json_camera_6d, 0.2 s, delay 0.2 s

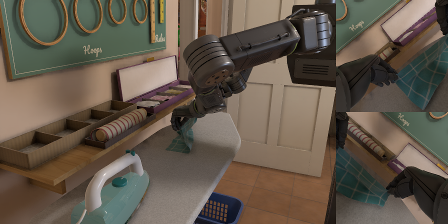R 125 0 1245, -36 89 28, -89 -41 17, 0, tips 10 37 104, 17 40 105, 2 40 107, -11 38 102, -23 40 92. L 42 54 1083, -22 81 55, 78 48 -40, 0, tips 16 -39 105, 20 -46 107, 5 -35 104, -10 -38 102, -23 -40 91. Base. Camera 1366, 0 -95 -30
{"right": {"position": [0.125, 0.000, 1.245], "rotation": [-0.270, 0.192, -0.943, -0.894, -0.415, 0.172], "gripper": 0.000, "thumb": [0.010, 0.037, 0.104], "index": [0.017, 0.040, 0.105], "middle": [0.002, 0.040, 0.107], "ring": [-0.011, 0.038, 0.102], "little": [-0.023, 0.040, 0.092]}, "left": {"position": [0.042, 0.054, 1.083], "rotation": [0.585, -0.344, 0.734, 0.782, 0.480, -0.398], "gripper": 0.000, "thumb": [0.016, -0.039, 0.105], "index": [0.020, -0.046, 0.107], "middle": [0.005, -0.035, 0.104], "ring": [-0.010, -0.038, 0.102], "little": [-0.023, -0.040, 0.091]}, "base": [0.000, 0.000, 0.000]}

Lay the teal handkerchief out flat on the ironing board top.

{"right": {"position": [0.150, 0.034, 1.241], "rotation": [-0.273, 0.192, -0.943, -0.877, -0.451, 0.163], "gripper": 0.000, "thumb": [0.015, 0.058, 0.095], "index": [0.016, 0.028, 0.099], "middle": [0.004, 0.033, 0.103], "ring": [-0.011, 0.039, 0.102], "little": [-0.023, 0.040, 0.092]}, "left": {"position": [0.069, 0.086, 1.079], "rotation": [0.585, -0.347, 0.733, 0.772, 0.516, -0.371], "gripper": 0.000, "thumb": [0.016, -0.062, 0.095], "index": [0.016, -0.027, 0.099], "middle": [0.004, -0.033, 0.102], "ring": [-0.010, -0.038, 0.102], "little": [-0.023, -0.040, 0.091]}, "base": [0.000, 0.000, 0.000]}
